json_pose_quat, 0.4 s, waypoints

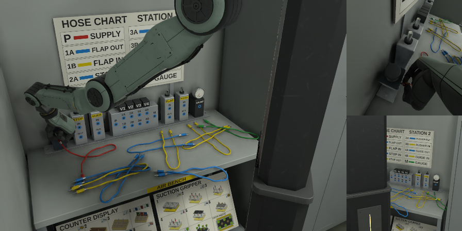R 737 -217 64, 44 5 -90, -67 -64 -37, 0, tips 13 47 127, 25 67 131, 8 54 76, -13 51 67. Base. Camera -56 642 733, 28 -84 -46, -95 -32 0
{"arm": {"position": [0.737, -0.217, 0.064], "rotation": [0.117, -0.884, 0.407, -0.196], "gripper": 0.000, "thumb": [0.013, 0.047, 0.127], "index": [0.025, 0.067, 0.131], "middle": [0.008, 0.054, 0.076], "ring": [-0.013, 0.051, 0.067]}, "base": [0.000, 0.000, 0.000]}

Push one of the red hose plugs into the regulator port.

{"arm": {"position": [0.746, -0.225, 0.068], "rotation": [0.119, -0.884, 0.407, -0.198], "thumb": [0.026, 0.070, 0.112], "index": [0.031, 0.043, 0.112], "ring": [-0.013, 0.051, 0.068]}, "base": [0.000, 0.000, -0.001]}
